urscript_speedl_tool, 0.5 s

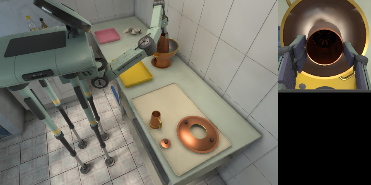R 192 663 1236, 24 96 11, 40 0 -92, 66. Base. Camera 945, -1 74 67, 100 1 0

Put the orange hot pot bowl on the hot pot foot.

speedl(in_tool([-0.006, 0.000, 0.022, 0.00, 0.00, 0.00]), a=5)
rq_move(134)
set_base([0.000, 0.000, 0.000])
